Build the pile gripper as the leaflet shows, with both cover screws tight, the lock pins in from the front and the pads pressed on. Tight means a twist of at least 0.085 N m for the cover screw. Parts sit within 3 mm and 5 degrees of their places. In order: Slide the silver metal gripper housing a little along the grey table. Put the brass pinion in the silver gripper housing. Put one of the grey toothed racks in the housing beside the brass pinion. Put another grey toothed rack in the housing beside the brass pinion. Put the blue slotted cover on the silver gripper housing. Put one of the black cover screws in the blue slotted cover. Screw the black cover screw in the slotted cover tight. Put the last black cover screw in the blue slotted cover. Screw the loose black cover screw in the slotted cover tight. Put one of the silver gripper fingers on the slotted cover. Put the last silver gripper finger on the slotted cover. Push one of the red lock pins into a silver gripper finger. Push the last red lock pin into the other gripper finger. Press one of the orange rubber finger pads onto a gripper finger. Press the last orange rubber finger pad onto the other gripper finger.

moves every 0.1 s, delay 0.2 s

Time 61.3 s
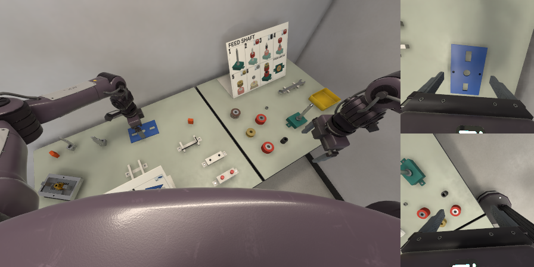C562 R606638310500600500501500400110e633551244 L424675351500600500459500591110e399570291

L500515498
L500514499
L500512499
L500508499
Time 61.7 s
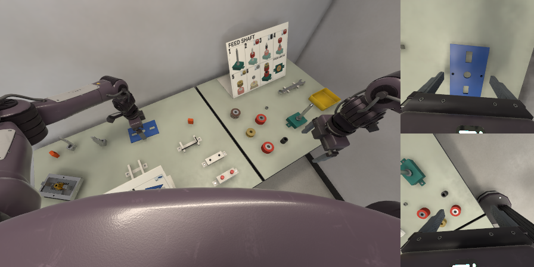C562 R606638310500600500501500400110e633551244 L425680351500600500460500591110e402573292

L500504499
hold
hold
L499499499500500500460
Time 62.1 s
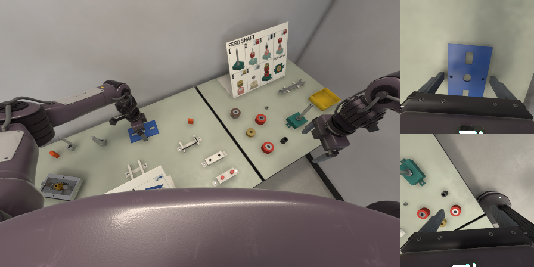C562 R606638310500600500501500400110e633551244 L425683351500600500460500591110e403575292

L499499499500500500460
L499499499501500500460
hold
L499499499500500500460
L500500499500500500490
